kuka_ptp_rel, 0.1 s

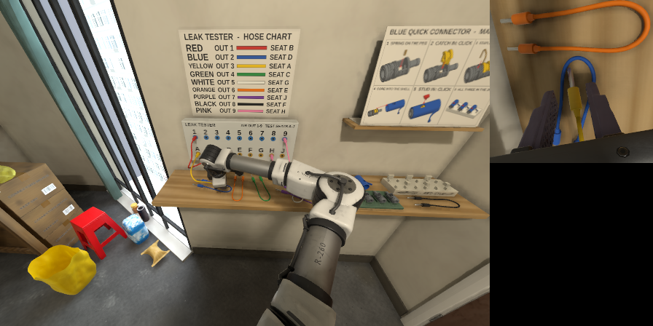R joints 45 101 -89 106 -106 79 153, 824 56 902, 47 -8 -88, -88 -5 -47, 32. Torso joints 554. Base. Camera 259 -5 1366, 84 -5 -54, -6 -100 0

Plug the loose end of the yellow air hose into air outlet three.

PTP_REL {A1 -0.82, A2 -0.38, A3 -0.58, A4 -0.47, A5 -0.57, A6 -0.18, A7 0.42}
